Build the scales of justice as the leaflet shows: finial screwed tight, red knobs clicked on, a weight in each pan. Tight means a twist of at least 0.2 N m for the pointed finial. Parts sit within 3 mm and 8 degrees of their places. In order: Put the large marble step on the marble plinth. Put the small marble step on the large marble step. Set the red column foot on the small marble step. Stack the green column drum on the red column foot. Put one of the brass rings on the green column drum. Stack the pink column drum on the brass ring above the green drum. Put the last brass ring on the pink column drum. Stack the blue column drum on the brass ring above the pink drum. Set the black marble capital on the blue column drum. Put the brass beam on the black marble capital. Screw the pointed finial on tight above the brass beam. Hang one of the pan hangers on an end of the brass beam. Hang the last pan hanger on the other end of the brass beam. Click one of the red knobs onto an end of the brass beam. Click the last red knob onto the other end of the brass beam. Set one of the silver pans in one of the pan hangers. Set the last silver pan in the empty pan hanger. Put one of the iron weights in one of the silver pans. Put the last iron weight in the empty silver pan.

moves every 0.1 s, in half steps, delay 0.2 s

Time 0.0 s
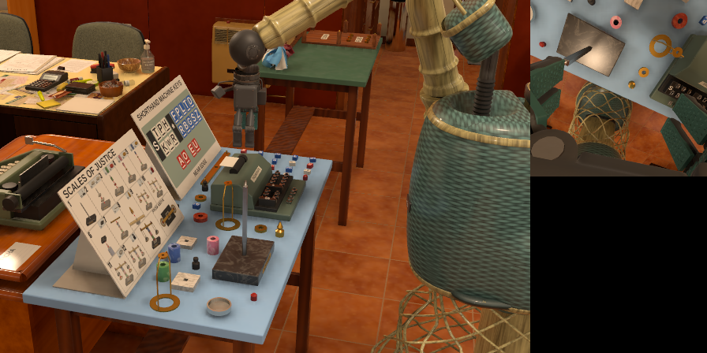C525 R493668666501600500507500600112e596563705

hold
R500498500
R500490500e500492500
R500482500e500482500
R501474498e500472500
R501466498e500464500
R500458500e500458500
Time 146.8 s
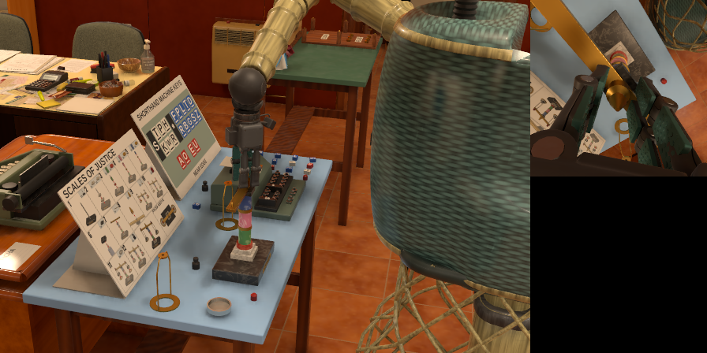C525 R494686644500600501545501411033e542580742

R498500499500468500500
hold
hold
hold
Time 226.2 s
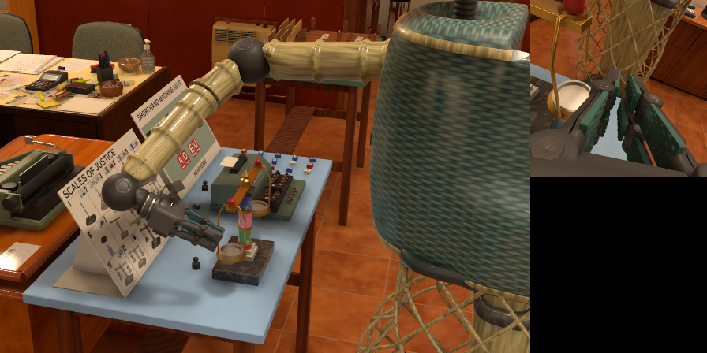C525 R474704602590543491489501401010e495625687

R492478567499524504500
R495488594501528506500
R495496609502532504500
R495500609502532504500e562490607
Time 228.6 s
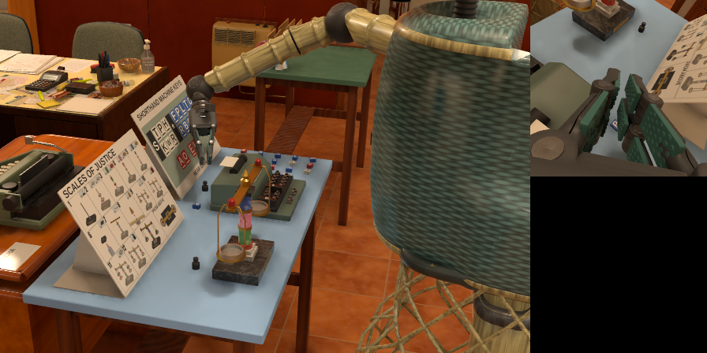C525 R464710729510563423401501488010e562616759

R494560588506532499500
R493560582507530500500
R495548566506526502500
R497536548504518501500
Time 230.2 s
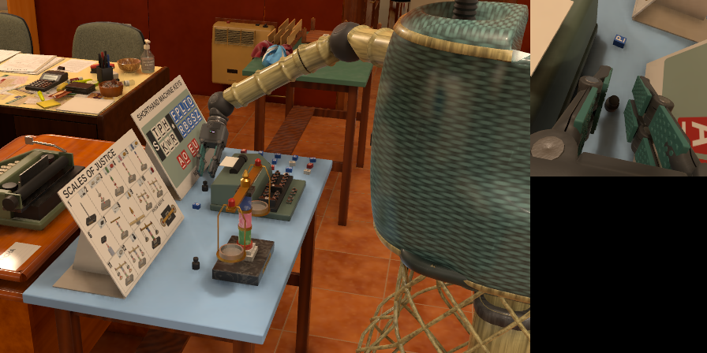C525 R463733756484567428403501523027e566630759

R498516489
R499516492
R499510494
hold
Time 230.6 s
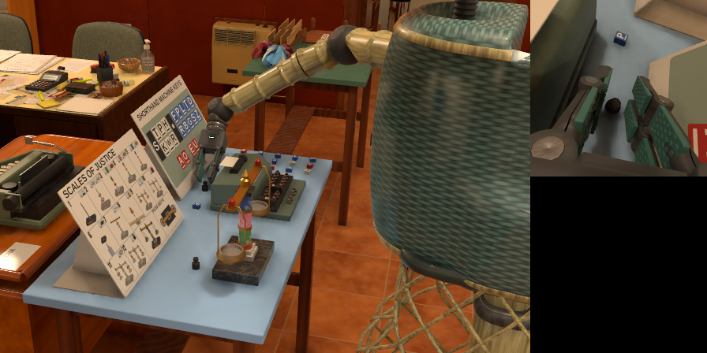C525 R462737753484567428403501523027e565632759

hold
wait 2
R500500500500500500481
hold
hold
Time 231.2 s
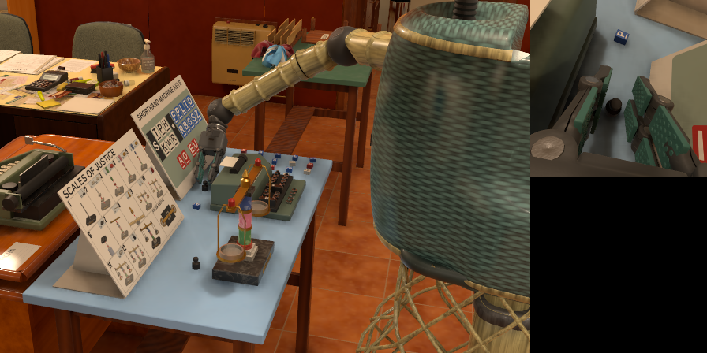C525 R462738753484567428403501523027e565633758

R500498497
R500482497
R501452498500500500494
R501422498e527456518
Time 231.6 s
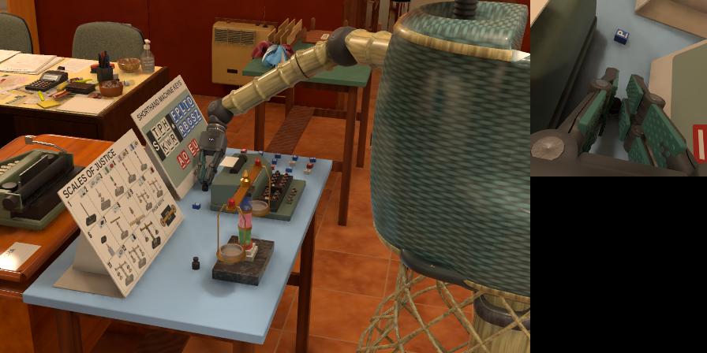C525 R462738753484567428403502523013e565632758

R502400497e533444520
R509394484e543442523
R521400466e555440524
R538418446
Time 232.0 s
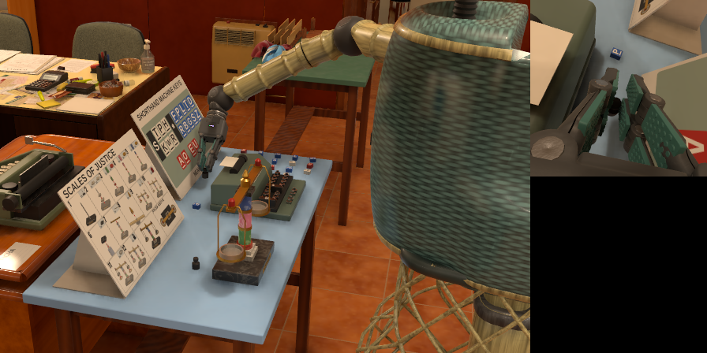C525 R462724753483568428403501524013e570624762

R551438429
R559460415
R561476409
R563488407498500499500
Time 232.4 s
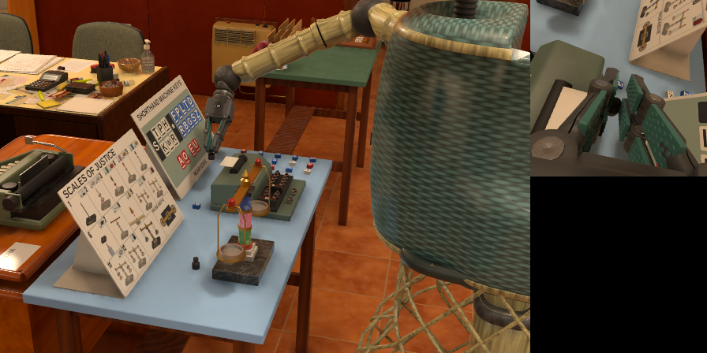C525 R469706742483568429403501524013e584612766

R564494408
R564498408e554500508
R564500405e552504507
R564504405e542498504
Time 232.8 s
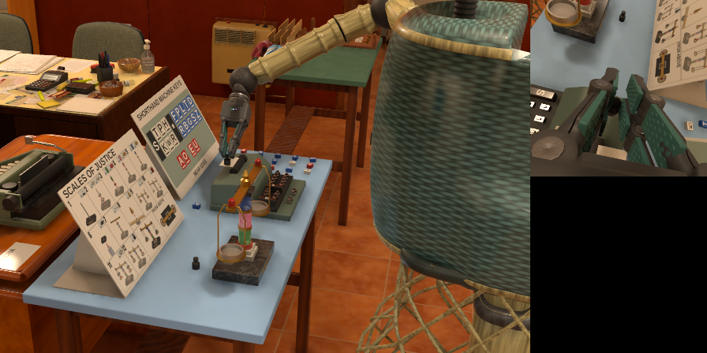C525 R482703723483568429403501524013e597607769

R563506407500502500500
R563512410
R559518412
R546522422
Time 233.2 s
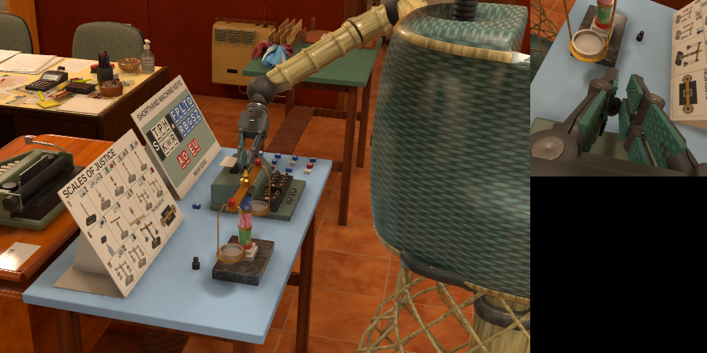C525 R495704703483568429403501525013e607606770

R524516435
R510508457
R502502481
R501498496
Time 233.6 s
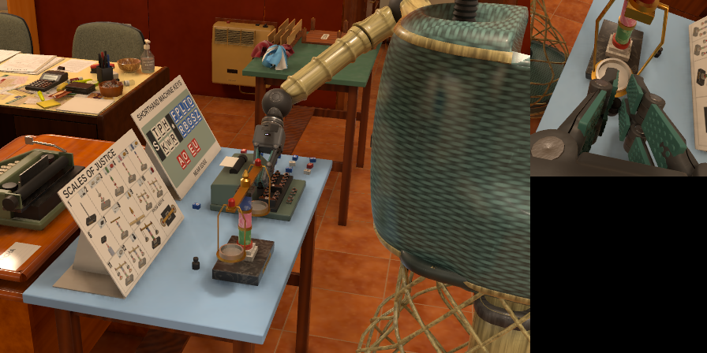C525 R505708686482568429403501525013e608606770

hold
hold
R496500485
R493500472
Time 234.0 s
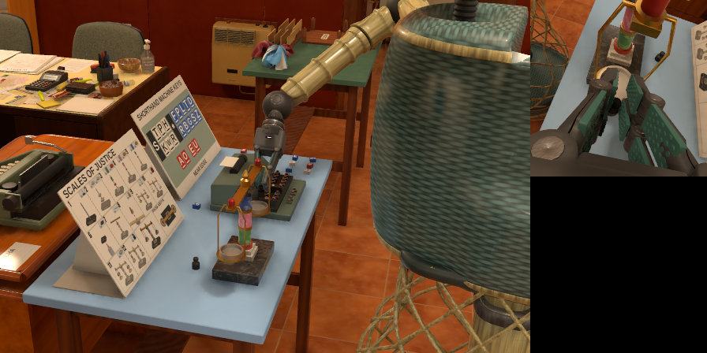C525 R505708684482568429403501525013e607606770

R492502467
R493502470498500499500
R494504471
R493508472
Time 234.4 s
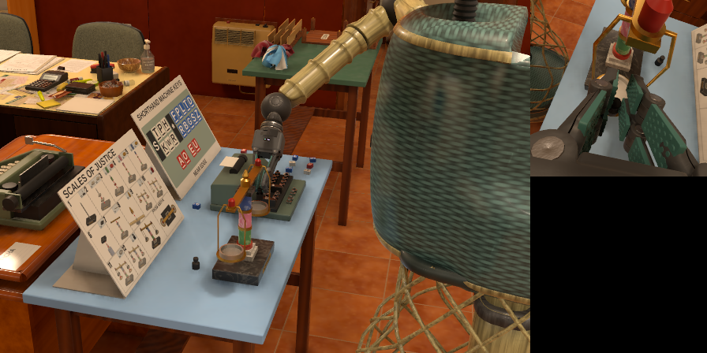C525 R504708679483568429403501525013e603605769

R494514478
R496518485
R499512492
hold
